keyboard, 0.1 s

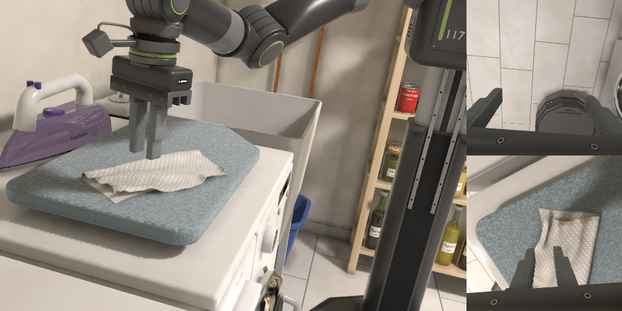R -102 217 610, -3 100 -2, -81 -1 59, 24. L 609 252 383, 0 100 0, -96 0 28, 110. Camera 334, 4 33 94, 99 -11 0

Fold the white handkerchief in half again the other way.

R> a4 f4 s5 e4 l1
